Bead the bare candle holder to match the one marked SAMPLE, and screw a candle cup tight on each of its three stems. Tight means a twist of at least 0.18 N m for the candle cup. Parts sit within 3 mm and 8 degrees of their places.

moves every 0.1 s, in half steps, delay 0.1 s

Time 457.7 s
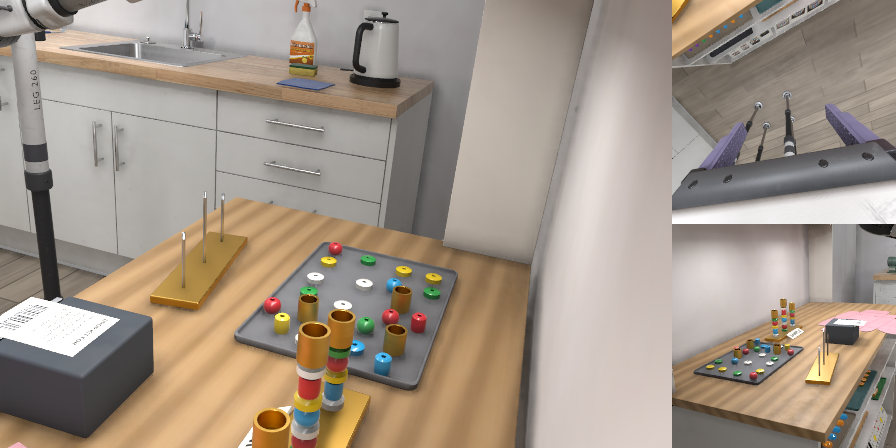C522 R364542459499600500447499415110e429504519

hold
B504499500
B514496500
B527492500
B540489500
B550486500
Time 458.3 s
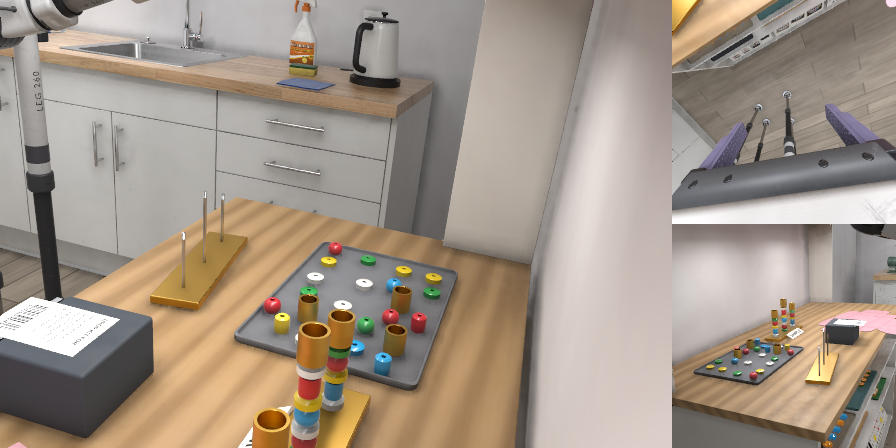C522 R371542451499600500447499415110e436504511

B556484501
B559484501
B559484500
B555485500
B548486500
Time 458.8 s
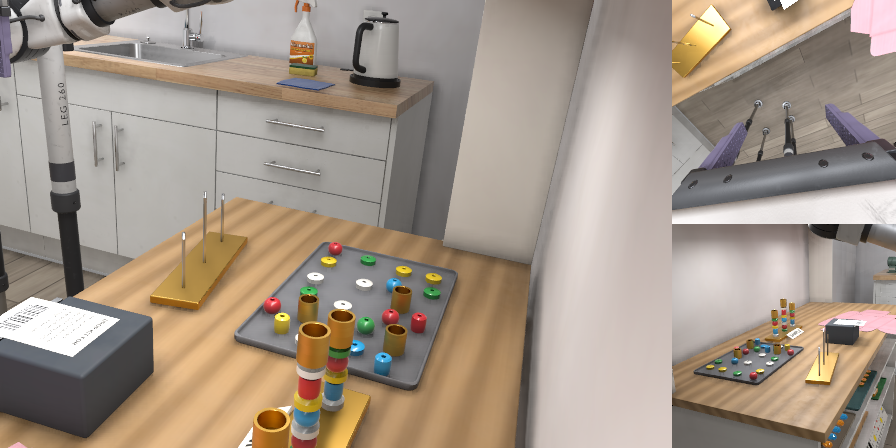C522 R393543427499600500447499415110e458504488

B538489500
B525493500
B512497501
hold
hold
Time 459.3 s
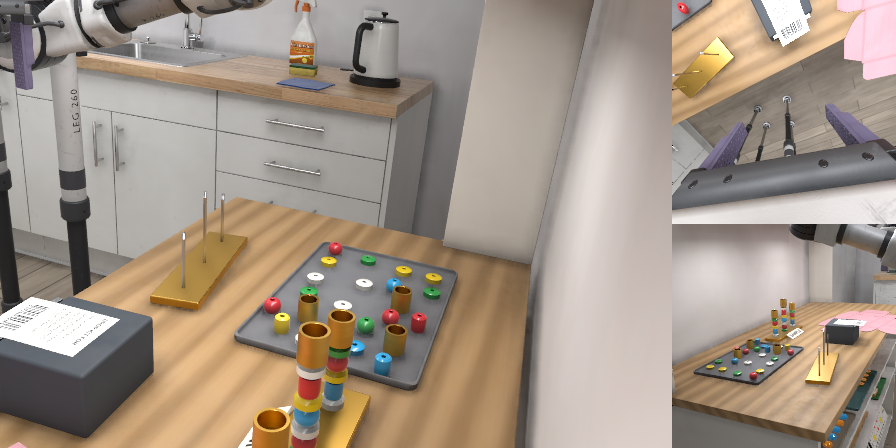C522 R402542418499600500448499415110e467504479

hold
hold
hold
hold
R513506502500498500460
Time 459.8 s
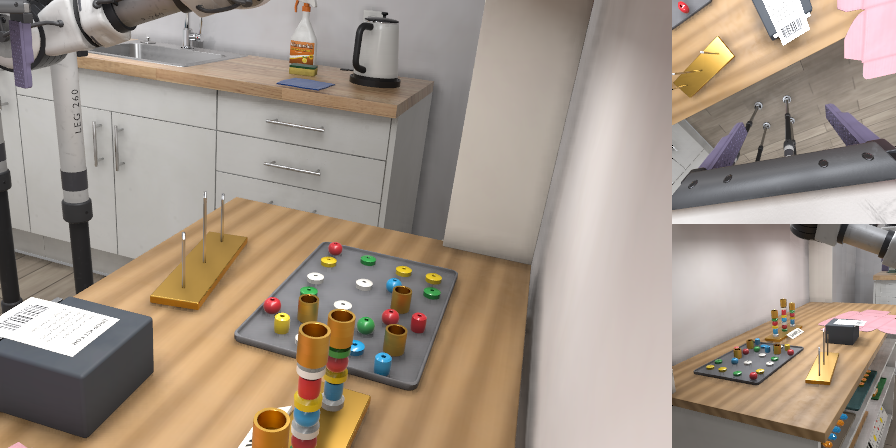C522 R402542419499600500448499415110e467504479

R531516506500496500460
R553528509500494500460
R572538515500492500500e513522573
R585546517500492500460e505510588
R590548519500492500460
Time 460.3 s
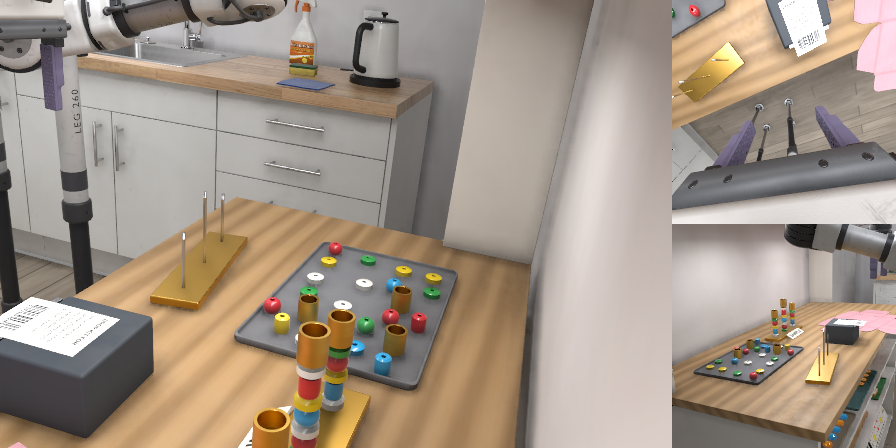C522 R417551421499600500453499412070e469509494

R592550518500492500465
R594550517501492497500
R594548517501490497500
R592548518499490498500
R592548518500490500500
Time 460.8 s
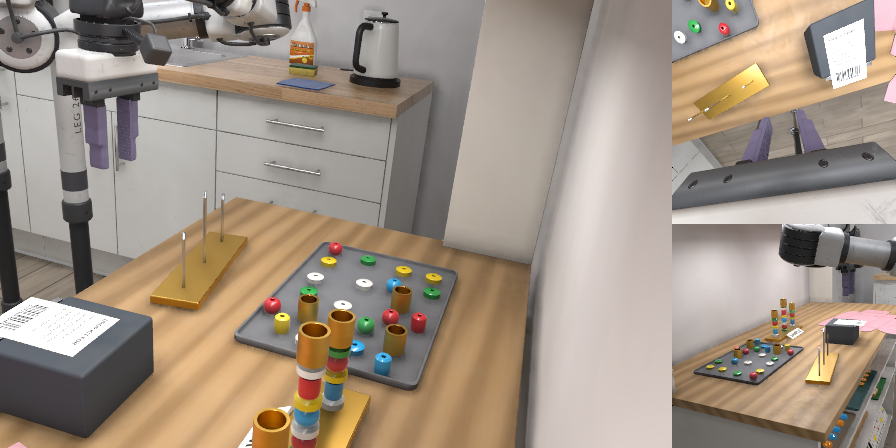C522 R442564426499600500460499408035e470521511

R593548515500490500500
R593548515501490497500
R592550518501490497500
R592550518499490498500
R592548518499490498500
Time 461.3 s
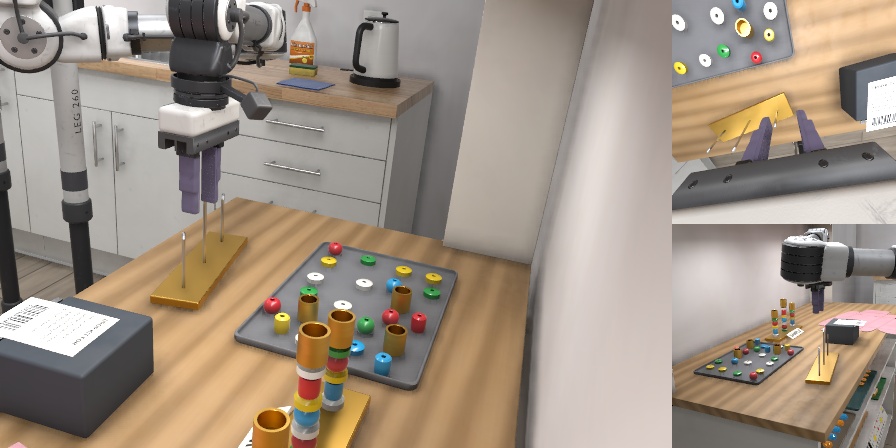C522 R467578430499600500469500405035e469530520

R593548515500490500500
R593548515500492500500
R594548517501492497500
R592548518501490497500
R590546514499490498500
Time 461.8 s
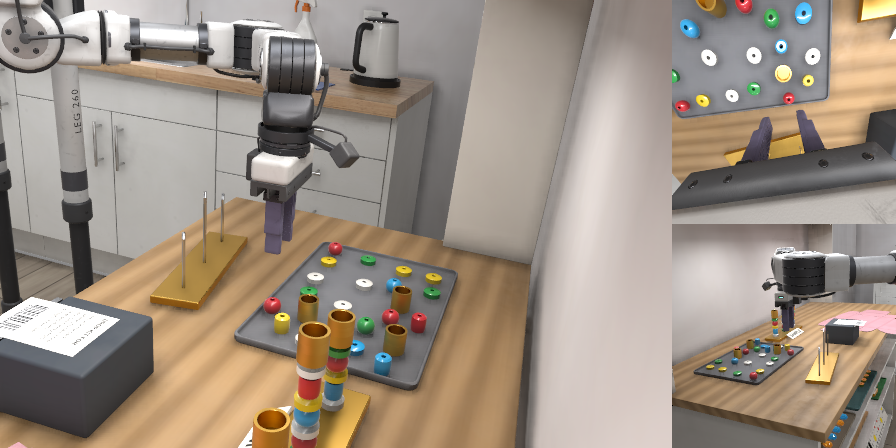C522 R492591435499600500477500403035e468536522

R585544513499492498500
R573538512499494498500
R559530508499494498500
R541520505499494498500
R524512503502494499500
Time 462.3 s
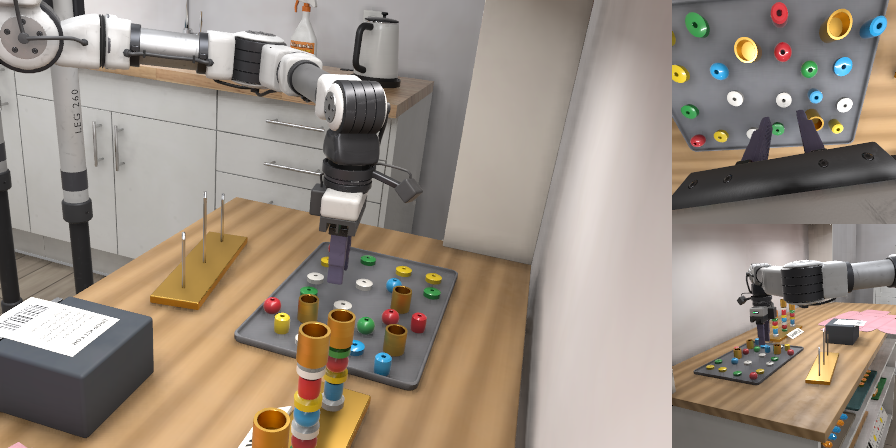C522 R510601438500600500483500401035e469540519

R513506502
R504502500499498498500
hold
hold
hold
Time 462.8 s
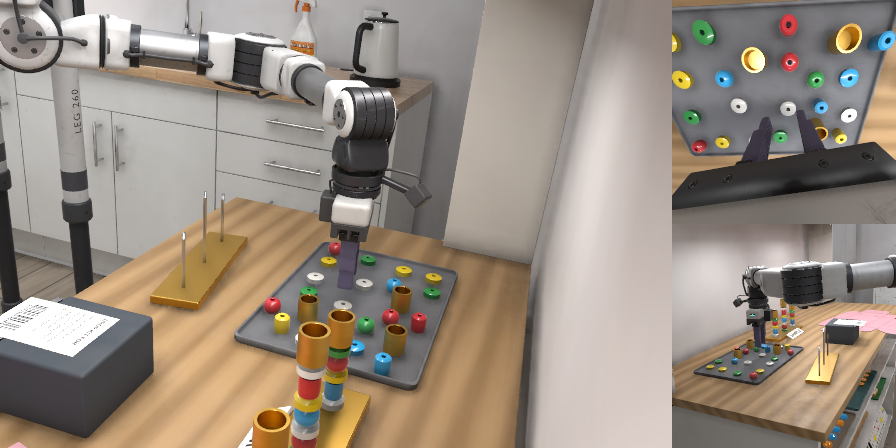C522 R512602438500600500485500401035e469540518

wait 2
R499512494
R499528489
R498540492
R500542496
R499534498
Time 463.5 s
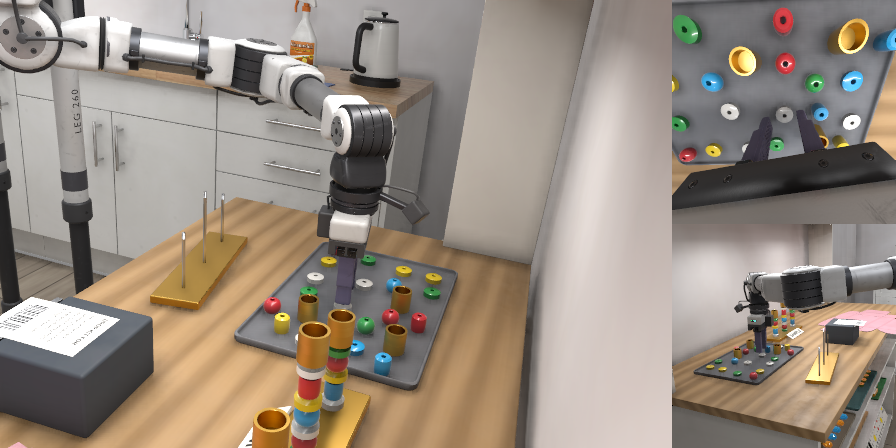C522 R512609437500600500485500401035e469544517

R499522498
hold
R500502500
R500500500500500500486
hold
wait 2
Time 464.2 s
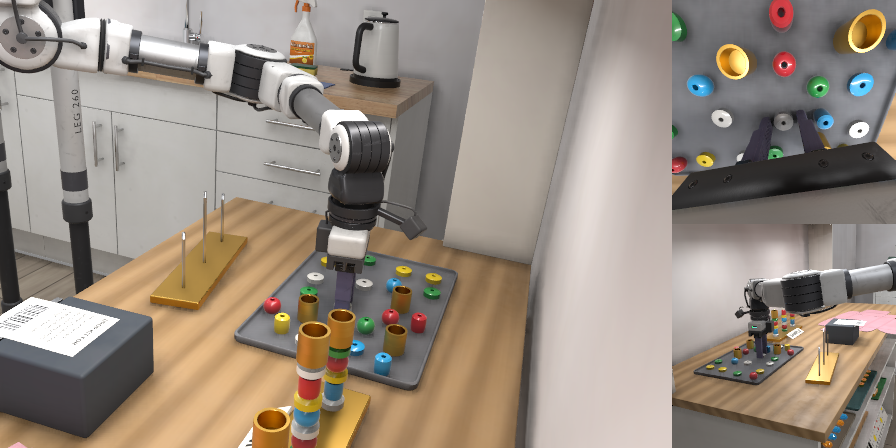C522 R511612436500600500485500401035e469545517

hold
hold
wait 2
R500484500
R499464503
R490442510e500478512
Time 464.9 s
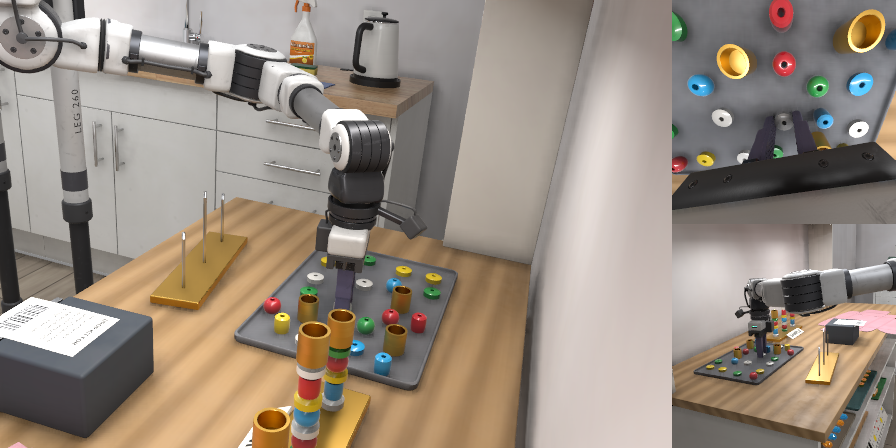C522 R512610436500600500485500401025e469543517

R475430521e492474532
R454436541
R434448559501500502500
R425458567
R420464570
